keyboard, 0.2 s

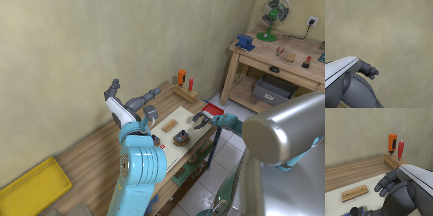R 168 854 690, -66 75 0, 0 0 100, 42, tips 15 18 125, 22 75 125, 4 75 125. L -79 316 379, 33 8 94, 95 -2 -33, 96, tips 15 12 123, 21 -106 124, 4 -106 125. Base. Camera 1021, -2 72 69, 100 3 0

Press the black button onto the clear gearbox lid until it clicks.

esc
